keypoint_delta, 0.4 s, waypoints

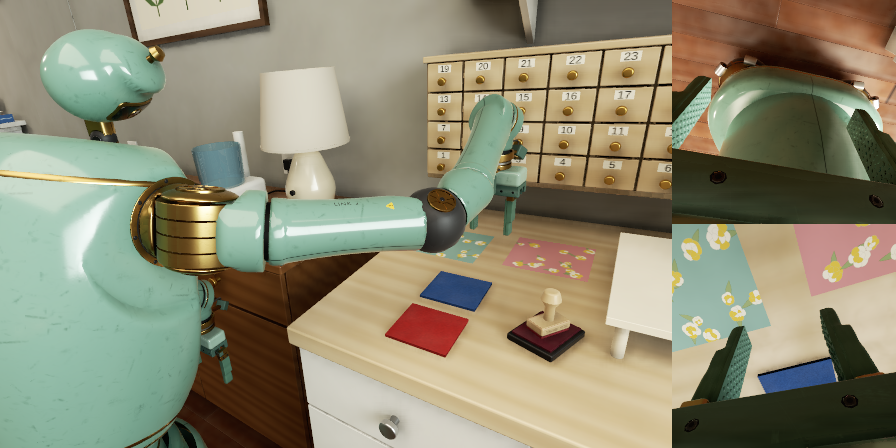R 283 332 751, 1 100 1, 77 -1 -64, 57. L -369 677 793, 0 100 0, 81 0 -58, 110. Camera 1212, -3 37 93, 100 9 0

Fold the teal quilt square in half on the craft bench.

R508540551499501494504500500 L500500500
